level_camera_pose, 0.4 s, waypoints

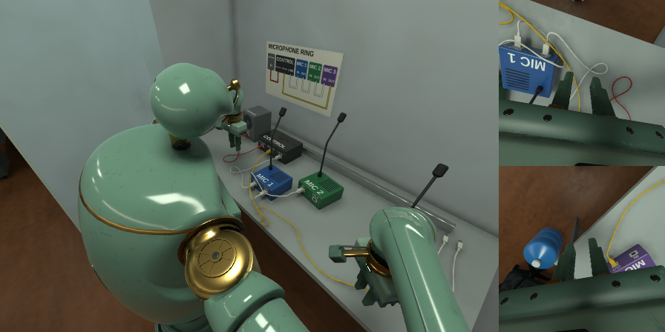R 236 510 221, 0 100 0, -10 0 100, 22. L -71 510 817, 0 100 0, -67 0 74, 27. Base. Camera 1507, -1 60 80, 100 2 0
R559628305500600500490500600022 L482627454500600500433500574027 B500500500

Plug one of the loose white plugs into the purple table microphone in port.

B503426588
